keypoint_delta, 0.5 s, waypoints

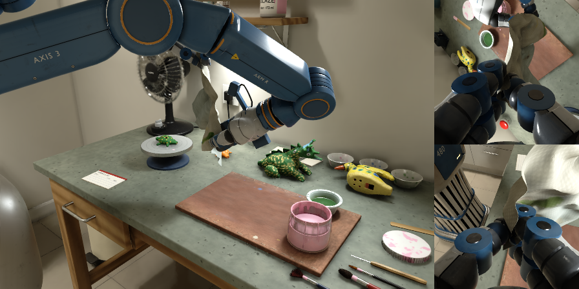R 2 252 658, -76 53 38, 45 0 89, 0, tips 0 -4 116, 17 8 120, -17 8 119. L -38 95 747, 48 86 -16, -88 47 -9, 0, tips 0 4 116, 17 -8 120, -17 -8 120. Camera 491, 0 37 93, 100 1 0

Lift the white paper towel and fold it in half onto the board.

R501492498506511495510511503t500508495i498493497m502494497 L499505503499499495499499496t500493495i498506497m502506497
